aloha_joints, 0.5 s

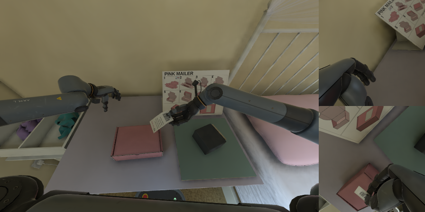R joints 49 71 -52 125 115 -59 126, 442 -28 949, -26 96 -14, 4 -14 -99, 0, tips 19 39 123, 24 52 121, 6 50 118, -14 62 121. L joints 52 103 -69 131 62 -29 39, 534 283 934, 8 -3 -100, -92 39 -9, 77, tips 12 16 120, 26 -76 125, 6 -79 125, -15 -74 121. Torso joints 613. Base. Head 3 48. Camera 129 4 1366, 67 3 -74, 5 -100 0
[0.899, 1.793, -1.203, 2.285, 1.078, -0.509, 0.684, 0.80, 0.012, 0.016, 0.120, 0.026, -0.076, 0.125, 0.006, -0.079, 0.125, -0.015, -0.074, 0.121, 0.849, 1.244, -0.905, 2.178, 2.012, -1.031, 2.207, 0.00, 0.019, 0.039, 0.123, 0.024, 0.052, 0.121, 0.006, 0.050, 0.118, -0.014, 0.062, 0.121, 0.613, 0.000, 0.000, 0.000, 0.052, 0.839]

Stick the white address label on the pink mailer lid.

[0.899, 1.793, -1.203, 2.283, 1.080, -0.508, 0.682, 0.80, 0.012, 0.016, 0.120, 0.027, -0.076, 0.125, 0.006, -0.079, 0.126, -0.015, -0.074, 0.121, 0.873, 1.199, -0.929, 2.185, 1.959, -1.009, 2.273, 0.00, 0.020, 0.049, 0.119, 0.024, 0.048, 0.118, 0.006, 0.047, 0.116, -0.014, 0.063, 0.121, 0.613, 0.000, 0.000, 0.000, 0.055, 0.838]
